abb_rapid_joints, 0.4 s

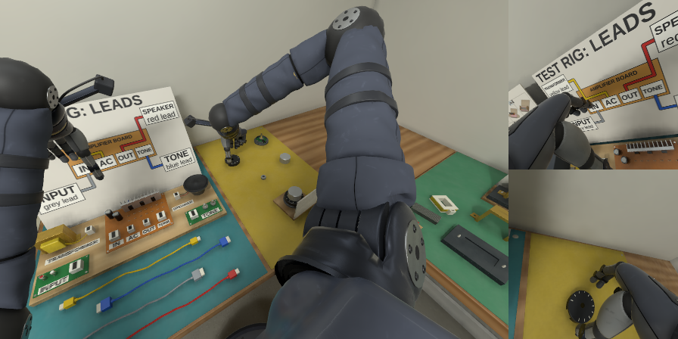R joints -38 128 14 109 69 -61 112, 513 -451 43, 0 0 -100, 53 -85 0, 70, tips 15 5 125, 24 91 126, 6 89 125, -10 41 66, -22 39 60. L joints 71 -16 -36 74 9 -110 41, 604 -87 189, 0 0 -100, -100 0 0, 96, tips 15 12 123, 21 -106 124, 4 -106 125, -13 -107 122, -28 -104 102. Torso joints 562. Camera 102 -65 479, 45 -57 -68, -78 -62 0
T_ROB_R: MoveAbsJ [-38.4,128.2,14.4,109.3,69.0,-61.3,111.8], vmax, fine, tool0;
T_ROB_R: g_MoveTo 69.8;
T_ROB_R: Set_thumb [15.0,5.4,124.7];
T_ROB_R: Set_index [24.1,91.3,125.6];
T_ROB_R: Set_middle [6.4,89.1,125.4];
T_ROB_R: Set_ring [-9.6,40.5,66.4];
T_ROB_R: Set_little [-21.5,38.8,59.8];
T_ROB_L: MoveAbsJ [71.5,-16.1,-36.0,73.6,9.0,-110.2,41.3], vmax, fine, tool0;
T_ROB_L: g_MoveTo 96.0;
T_ROB_L: Set_thumb [15.0,12.0,123.1];
T_ROB_L: Set_index [21.1,-105.6,124.2];
T_ROB_L: Set_middle [4.0,-106.2,125.3];
T_ROB_L: Set_ring [-12.6,-106.9,121.5];
T_ROB_L: Set_little [-28.2,-104.4,102.2];
Set_torso [562.0];

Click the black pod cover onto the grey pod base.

T_ROB_R: MoveAbsJ [-40.0,127.9,14.5,109.4,67.3,-60.4,113.5], vmax, fine, tool0;
T_ROB_R: g_MoveTo 63.6;
T_ROB_R: Set_thumb [15.1,7.1,124.5];
T_ROB_R: Set_index [23.9,87.0,125.6];
T_ROB_R: Set_middle [6.5,87.1,125.4];
T_ROB_R: Set_ring [-10.6,40.5,66.4];
T_ROB_R: Set_little [-20.5,38.8,59.8];
